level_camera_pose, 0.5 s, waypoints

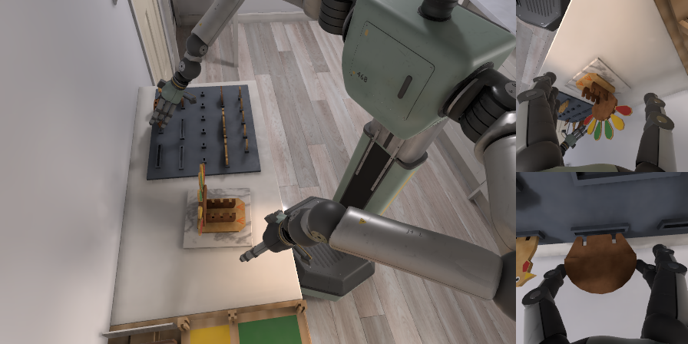R -353 858 908, -61 79 -7, 12 0 -99, 100, tips 0 -62 145, 23 80 145, 0 56 147, -23 84 142. L 49 770 338, -31 91 29, -69 0 -72, 126, tips 0 76 145, 23 -74 147, 0 -74 147, -23 -74 147. Base. Camera 954, 3 81 58, 100 -4 0
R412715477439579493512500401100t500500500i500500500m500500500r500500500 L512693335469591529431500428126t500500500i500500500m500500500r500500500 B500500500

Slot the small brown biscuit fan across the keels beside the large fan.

R412712476439579493512500401085t500521501i500499500m500470499r500495503 L512693334469591529431500428126
